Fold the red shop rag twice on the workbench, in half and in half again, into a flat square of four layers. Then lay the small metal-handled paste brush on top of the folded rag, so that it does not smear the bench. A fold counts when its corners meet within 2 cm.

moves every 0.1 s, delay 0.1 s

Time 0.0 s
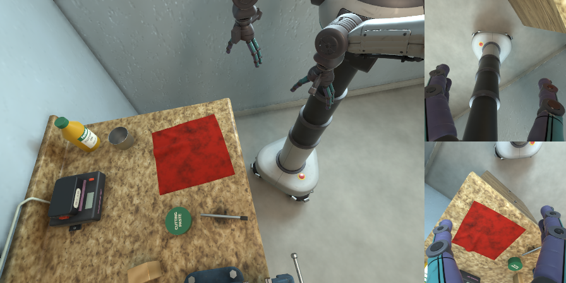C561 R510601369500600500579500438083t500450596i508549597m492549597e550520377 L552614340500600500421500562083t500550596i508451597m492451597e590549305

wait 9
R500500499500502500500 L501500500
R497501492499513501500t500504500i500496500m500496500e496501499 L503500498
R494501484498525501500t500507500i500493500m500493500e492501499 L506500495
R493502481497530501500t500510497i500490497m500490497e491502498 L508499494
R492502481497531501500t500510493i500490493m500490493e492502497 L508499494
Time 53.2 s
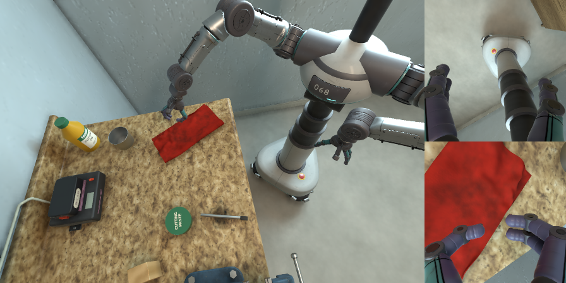C561 R452649356469592477405472517018t500485584i508515585m492515585e507583392 L578663320500600500421500562083t500550596i508451597m492451597e621599293

R538505518515476493500e509487515
R536507518514476492500
R534510517512475491500
R532513516511475490500
R531514515510475490500
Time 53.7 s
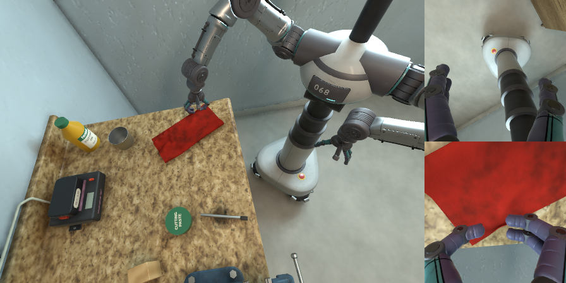C561 R470653365488599490406486471018t500485584i508515585m492515585e510579398 L578663320500600500421500562083t500550596i508451597m492451597e621599293

R529513513509476491500
R518508508506485494500
R506503503
hold
R500500500
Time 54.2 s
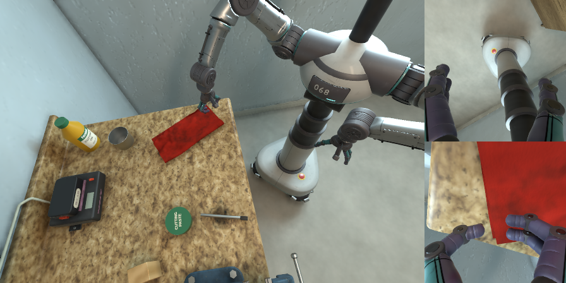C561 R480658370500600500417500445018t500485584i508515585m492515585e510579400 L578663320500600500421500562083t500550596i508451597m492451597e621599293

R500502500t500499500i500501500m500501500
R500512500
R500522500
R500521500
R500513500
R500506500
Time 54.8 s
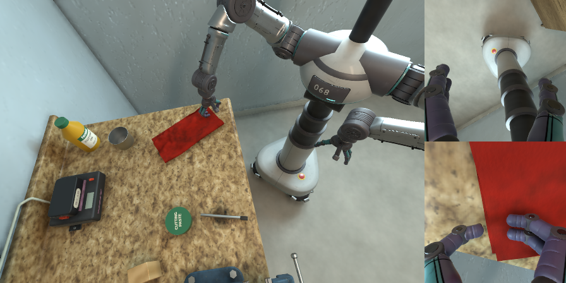C561 R480665370500600500416500445020t500484584i508515585m492516585e507582397 L578663320500600500421500562083t500550596i508451597m492451597e621599293

hold
hold
Rt500502500i500499501m500499501
R500501500t500506500i500496501m500496501
R499501499
R498501499i500496501m500496501
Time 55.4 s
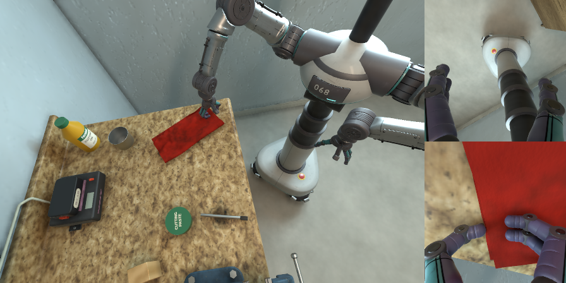C561 R479666369500600500416500445014t500487584i508513584m492513584e507583397 L578663320500600500421500562083t500550596i508451597m492451597e621599293

R498501499t500503500i500496501m500496501
R498501499i500496501m500496501
R497501498t500503500i500496501m500496501
R497501498t500503500i500496501m500496501
R498501499t500504500i500496501m500496501
